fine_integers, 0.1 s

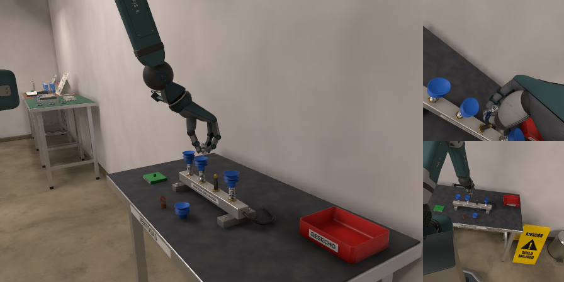R 529 -250 164, 0 0 -100, 87 -50 0, 8, tips 15 36 124, 21 58 125, 4 59 125. Base. Camera -180 -852 415, 76 61 -24, 62 -79 -4
52895,-25022,16446,-27200,-15698,-63,760,1491,3588,12427,2102,5823,12541,380,5872,12507,0,0,0

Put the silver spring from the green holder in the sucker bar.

52064,-29009,14937,-27733,-14740,-63,0,1607,4859,12028,2026,4947,12244,472,5477,12358,0,0,0
